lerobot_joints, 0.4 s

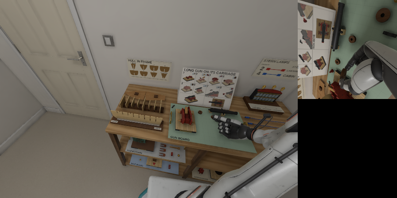R joints 51 32 114 52 69 -16, 567 -214 884, 55 83 -9, 37 -33 -87, 17, tips 22 40 177, 22 93 178, 9 64 89, -15 61 80, -31 60 73. Torso joints 467. Base. Camera 23 165 1538, 71 9 -70, 13 -99 0
{"j1.pos": 51.1, "j2.pos": 32.0, "j3.pos": 114.5, "j4.pos": 51.6, "j5.pos": 68.9, "j6.pos": -16.1, "grip.pos": 13, "thumb_x.pos": 21.8, "thumb_y.pos": 40.2, "thumb_z.pos": 176.8, "index_x.pos": 21.5, "index_y.pos": 93.3, "index_z.pos": 178.1, "middle_x.pos": 9.5, "middle_y.pos": 64.1, "middle_z.pos": 89.3, "ring_x.pos": -14.6, "ring_y.pos": 60.8, "ring_z.pos": 79.7, "little_x.pos": -31.0, "little_y.pos": 59.6, "little_z.pos": 72.6, "t1.pos": 467.3, "forward.pos": 0.0, "left.pos": 0.0, "turn_left.pos": 0.0}

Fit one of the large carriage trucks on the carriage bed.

{"j1.pos": 48.3, "j2.pos": 28.7, "j3.pos": 116.5, "j4.pos": 54.3, "j5.pos": 65.1, "j6.pos": -41.8, "grip.pos": 2, "thumb_x.pos": 22.7, "thumb_y.pos": 50.0, "thumb_z.pos": 174.7, "index_x.pos": 22.8, "index_y.pos": 83.6, "index_z.pos": 176.0, "middle_x.pos": 9.4, "middle_y.pos": 64.1, "middle_z.pos": 89.2, "ring_x.pos": -14.9, "ring_y.pos": 61.0, "ring_z.pos": 79.2, "little_x.pos": -30.2, "little_y.pos": 59.6, "little_z.pos": 72.7, "t1.pos": 467.3, "forward.pos": -0.1, "left.pos": 0.0, "turn_left.pos": 0.0}
